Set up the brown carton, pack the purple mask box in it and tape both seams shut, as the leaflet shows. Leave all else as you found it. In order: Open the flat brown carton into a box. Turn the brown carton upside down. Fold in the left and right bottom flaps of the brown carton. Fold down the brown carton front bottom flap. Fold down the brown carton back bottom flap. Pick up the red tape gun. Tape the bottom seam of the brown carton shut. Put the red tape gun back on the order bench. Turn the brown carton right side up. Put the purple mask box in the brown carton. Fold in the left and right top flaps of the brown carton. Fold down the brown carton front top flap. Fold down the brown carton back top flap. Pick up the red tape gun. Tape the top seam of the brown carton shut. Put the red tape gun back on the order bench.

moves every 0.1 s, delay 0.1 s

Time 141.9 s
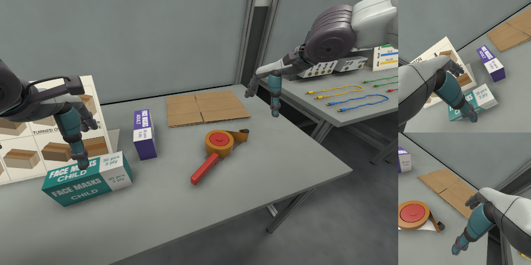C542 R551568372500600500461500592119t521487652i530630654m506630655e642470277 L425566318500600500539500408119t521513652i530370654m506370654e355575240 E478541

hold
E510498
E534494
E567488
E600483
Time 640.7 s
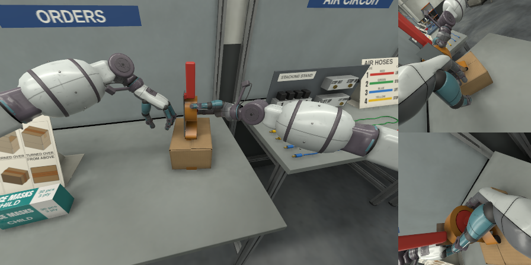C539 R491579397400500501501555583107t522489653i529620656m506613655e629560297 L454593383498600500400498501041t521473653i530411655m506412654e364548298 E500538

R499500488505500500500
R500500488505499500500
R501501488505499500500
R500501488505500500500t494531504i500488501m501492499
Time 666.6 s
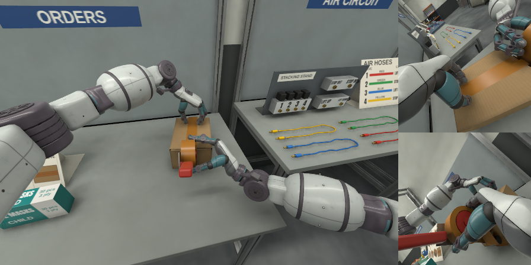C539 R490599350400500497497465594107t522489653i528620656m505613655e639587273 L487603407500600500400500501041t521473653i530411655m506411654e400552320 E500538

R501493508499500500500
R501493509498500500500
R500494509497501500500
R500495510497501500500 Lt500501500
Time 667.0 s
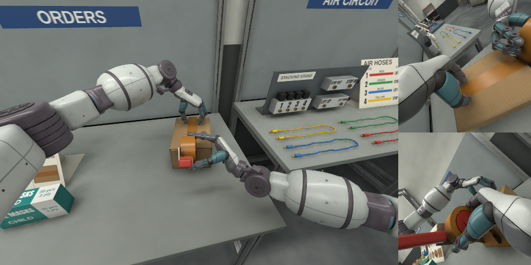C539 R490596352400500497497471596106t522490653i529619657m505613655e640586273 L487603407499600500400499501041t521472653i530411655m506411654e400552320 E500538

R500496511497500500500
R501497511496500500500e499495504 Li501496501
R501498511496501500500
R501499511497501500500
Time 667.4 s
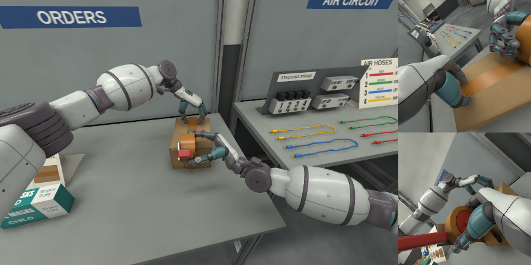C539 R490595354400500496496481598106t520490653i529619657m505613655e640586274 L487603408500600500400500501041t521473653i529411655m506411654e400552320 E500538

R501500511497501500500
R501500512498501500500
R501500511498500500500
R501501510499500499500 Lt501501499
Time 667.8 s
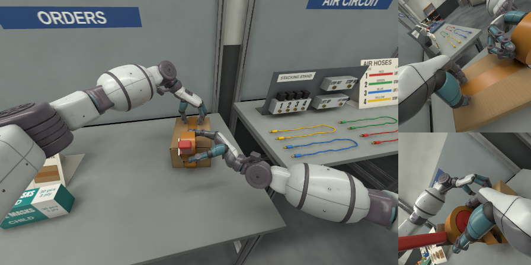C539 R490594356400500497497487599106t520489653i530619657m506613655e640585274 L487603408500600501400500500042t521473653i529411655m506411654e400552320 E500538

R501501508500501499500
R501501507501501500500 Li502497500
Lt500500501
R501502507502500500500 Lt500499501
